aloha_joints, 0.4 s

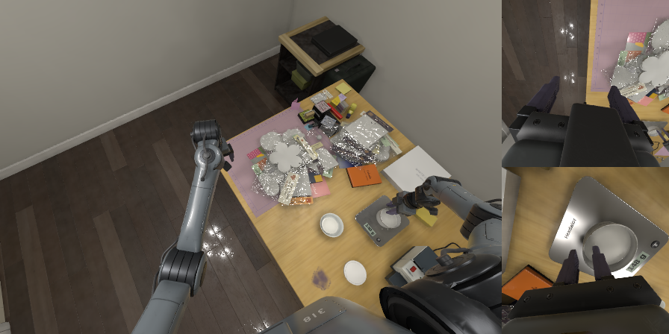R joints -12 61 -30 39 -44 10 0, 103 -705 56, -4 5 -100, -74 67 6, 28. L joints 32 -15 -30 68 17 -103 16, 544 -34 307, 0 0 -100, 0 -100 0, 94. Torso joints 715. Base. Camera 213 -23 994, 35 -16 -92, -40 -91 0
[0.555, -0.265, -0.518, 1.181, 0.304, -1.796, 0.276, 1.00, -0.203, 1.062, -0.520, 0.675, -0.771, 0.180, -0.007, 0.30, 0.715, 0.000, 0.000, 0.000]

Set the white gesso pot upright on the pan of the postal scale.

[0.555, -0.266, -0.517, 1.181, 0.304, -1.796, 0.276, 1.00, -0.332, 1.129, -0.433, 0.818, -0.762, 0.166, 0.067, 0.64, 0.716, 0.000, 0.000, 0.000]
